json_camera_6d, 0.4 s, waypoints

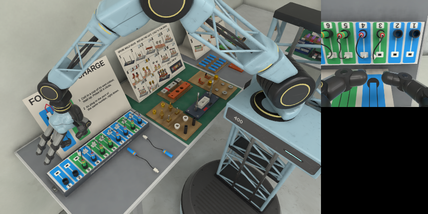R -344 132 965, -3 73 68, -69 48 -54, 22, tips 0 -24 158, 30 125 157, 0 22 160, -30 124 157. Base. Camera 915, 1 -71 -70
{"arm": {"position": [-0.344, 0.132, 0.965], "rotation": [0.726, 0.485, -0.488, -0.687, 0.482, -0.543], "gripper": 0.022, "thumb": [0.000, -0.024, 0.158], "index": [0.030, 0.125, 0.157], "middle": [0.000, 0.022, 0.160], "ring": [-0.030, 0.124, 0.157]}, "base": [0.000, 0.000, 0.000]}

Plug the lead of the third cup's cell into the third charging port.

{"arm": {"position": [-0.343, 0.135, 0.968], "rotation": [0.703, 0.505, -0.501, -0.710, 0.462, -0.531], "gripper": 0.022, "thumb": [0.000, -0.024, 0.158], "index": [0.030, 0.124, 0.157], "middle": [0.000, 0.022, 0.160], "ring": [-0.030, 0.124, 0.157]}, "base": [0.000, 0.000, 0.000]}
